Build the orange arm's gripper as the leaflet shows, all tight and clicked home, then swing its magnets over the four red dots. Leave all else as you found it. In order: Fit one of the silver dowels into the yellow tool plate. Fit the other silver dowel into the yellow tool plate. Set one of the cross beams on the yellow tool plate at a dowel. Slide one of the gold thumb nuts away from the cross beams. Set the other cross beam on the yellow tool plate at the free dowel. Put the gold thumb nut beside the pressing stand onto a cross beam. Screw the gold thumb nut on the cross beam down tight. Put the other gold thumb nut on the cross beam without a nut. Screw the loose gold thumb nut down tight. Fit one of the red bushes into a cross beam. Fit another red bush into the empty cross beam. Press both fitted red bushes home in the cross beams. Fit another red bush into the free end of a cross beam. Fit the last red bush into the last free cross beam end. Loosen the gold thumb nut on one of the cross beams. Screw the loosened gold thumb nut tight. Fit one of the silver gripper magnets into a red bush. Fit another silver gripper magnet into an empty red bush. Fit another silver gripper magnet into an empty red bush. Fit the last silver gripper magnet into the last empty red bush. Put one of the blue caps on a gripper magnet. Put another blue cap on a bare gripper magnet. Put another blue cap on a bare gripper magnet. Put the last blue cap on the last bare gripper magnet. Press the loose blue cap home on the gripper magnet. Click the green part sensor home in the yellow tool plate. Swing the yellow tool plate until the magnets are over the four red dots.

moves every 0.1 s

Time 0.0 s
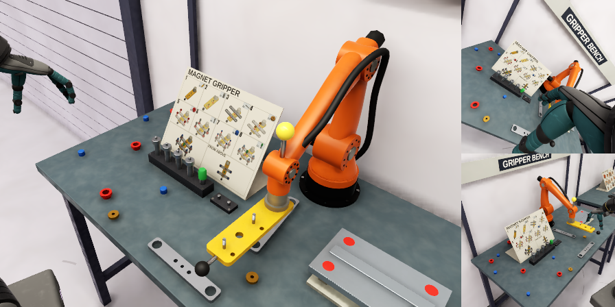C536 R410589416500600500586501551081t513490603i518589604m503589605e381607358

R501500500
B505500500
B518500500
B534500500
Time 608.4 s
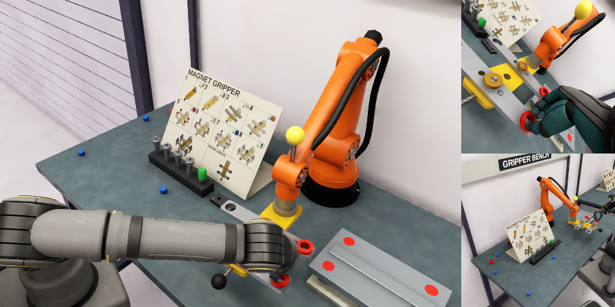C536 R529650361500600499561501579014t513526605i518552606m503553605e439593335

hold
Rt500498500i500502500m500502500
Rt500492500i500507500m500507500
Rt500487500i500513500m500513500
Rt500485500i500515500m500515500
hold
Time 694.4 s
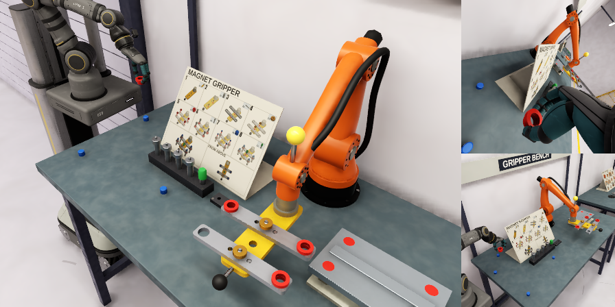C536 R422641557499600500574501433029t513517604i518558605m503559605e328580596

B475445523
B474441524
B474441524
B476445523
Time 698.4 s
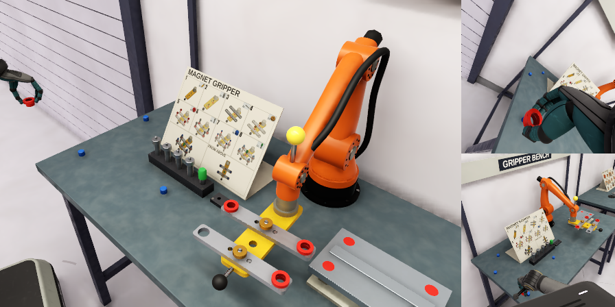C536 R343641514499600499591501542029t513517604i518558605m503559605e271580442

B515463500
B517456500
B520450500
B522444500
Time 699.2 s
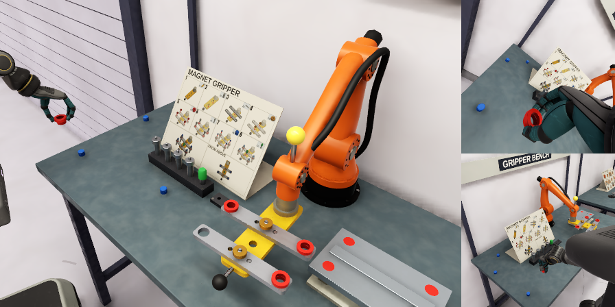C536 R380641486499600499591501542029t513517604i518558605m503559605e308580415

B529429500
B529429500
B528430500
B527433500
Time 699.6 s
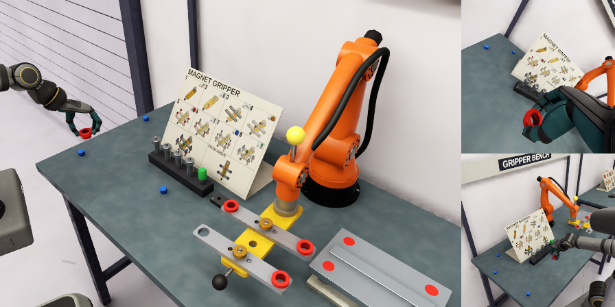C536 R405641468499600499591501542029t513517604i518558605m503559605e332580396

B526436500
B524440500
B522444499
B520450499
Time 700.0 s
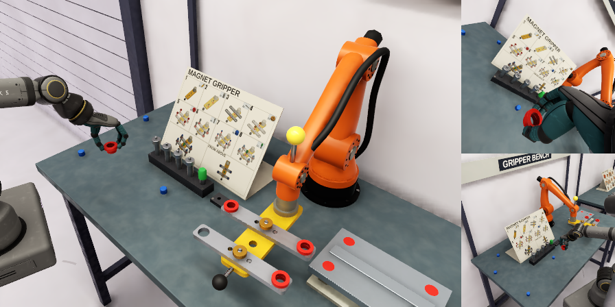C536 R427641452499600499591501542029t513517604i518558605m503559605e354580380

B518456500
B515464500
B511472500
B508480500
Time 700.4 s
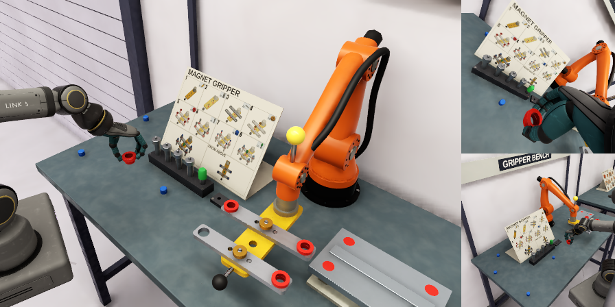C536 R439641442499600499591501542029t513517604i518558605m503559605e367580370

B505488500
hold
hold
hold
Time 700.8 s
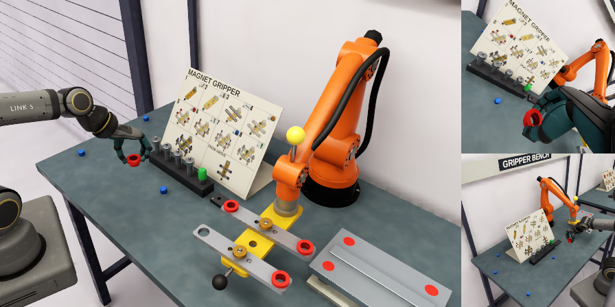C536 R442641440499600499591501542029t513517604i518558605m503559605e370580368

hold
hold
R504500496
R508500492
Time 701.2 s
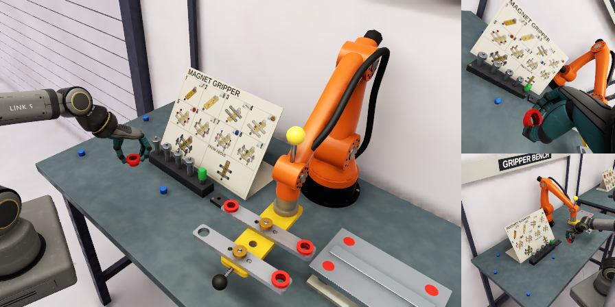C536 R442641440499600499591501542029t513517604i518558605m503559605e370580368

R515499485
R520498481
R524499477
R527499474
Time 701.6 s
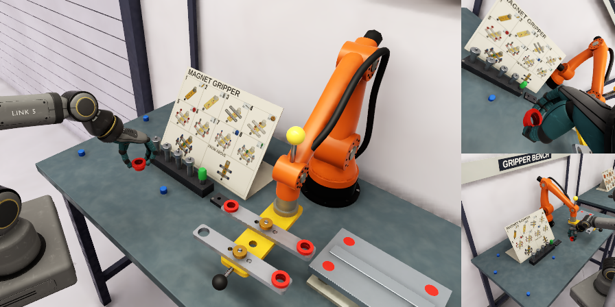C536 R447640435499600499591501542029t513517604i518558605m503559605e370580368

R528500473
R529500472
R528500472
R528500472e511501496
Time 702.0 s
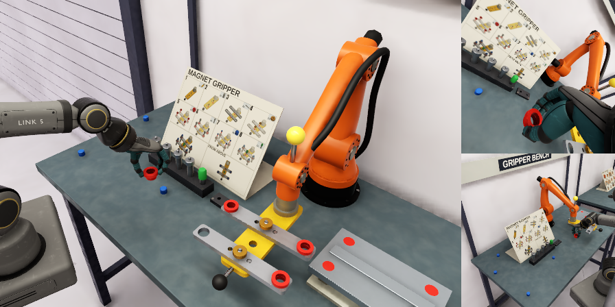C536 R457640425499600499591501542029t513517604i518558605m503559605e372580367

R528502472
R528503472
R529502471
R528501471
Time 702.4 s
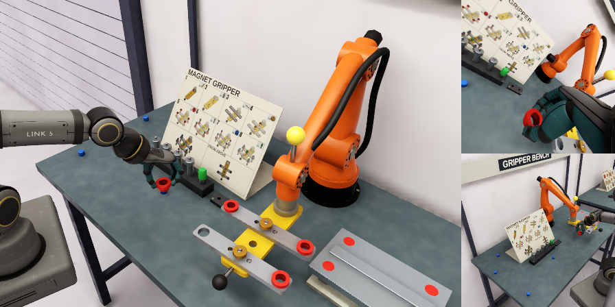C536 R466641416499600499591501542029t513517604i518558605m503559605e377580366

R528500472
R528500472
R529501473
R529501473e521508490
